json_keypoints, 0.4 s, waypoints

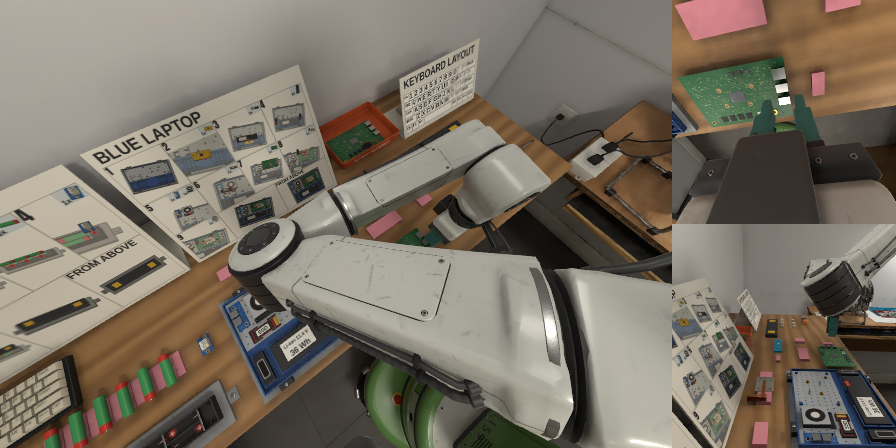R 495 -130 76, 0 0 -100, 1 -100 0, 27. Base. Head -35 68. Camera 489 162 569, 31 -22 -93, -57 -82 0
{"arm": {"points": [494.9, -129.8, 196.3, 495.0, -106.1, 76.3, 495.3, -153.5, 76.3]}, "base": [0.0, 0.0, 0.000], "head": [-0.610, 1.185]}

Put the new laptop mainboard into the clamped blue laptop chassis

{"arm": {"points": [489.4, -127.2, 146.4, 489.1, -103.4, 26.5, 489.3, -150.8, 26.4]}, "base": [0.2, 0.0, 0.000]}
